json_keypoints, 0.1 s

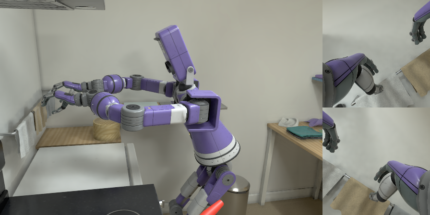R 755 -159 344, 74 8 -66, 66 7 75, 40, tips 15 20 124, 21 74 125, 4 75 125, -12 75 122. L 747 34 341, 75 -6 -66, -66 5 -75, 39, tips 15 -20 124, 21 -74 125, 4 -74 125, -12 -75 122. Base. Camera 379 1311 724, -13 -95 -29, -99 13 2
{"right": {"points": [665.3, -169.1, 423.4, 734.9, -161.0, 321.5, 774.3, -157.1, 366.3], "thumb": [15.1, 19.6, 124.4], "index": [20.9, 74.1, 125.3], "middle": [4.1, 74.6, 125.1], "ring": [-12.4, 75.0, 121.7]}, "left": {"points": [656.6, 40.3, 420.5, 727.1, 35.3, 319.1, 766.1, 32.1, 363.7], "thumb": [15.1, -19.8, 124.2], "index": [20.6, -73.9, 125.1], "middle": [4.0, -74.5, 125.1], "ring": [-12.3, -75.2, 121.7]}, "base": [0.0, 0.0, 0.000]}

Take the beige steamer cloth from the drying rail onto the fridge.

{"right": {"points": [685.3, -169.7, 419.0, 756.5, -161.1, 318.3, 795.3, -156.8, 364.0], "thumb": [15.2, 19.3, 124.4], "index": [20.8, 73.8, 125.4], "middle": [4.1, 74.1, 125.2], "ring": [-12.4, 74.9, 121.7]}, "left": {"points": [676.3, 37.5, 417.2, 748.6, 32.2, 317.1, 786.7, 29.2, 362.2], "thumb": [15.2, -19.6, 124.2], "index": [20.5, -73.6, 125.2], "middle": [4.1, -73.7, 125.2], "ring": [-12.3, -75.3, 121.7]}, "base": [-0.1, 0.0, 0.000]}
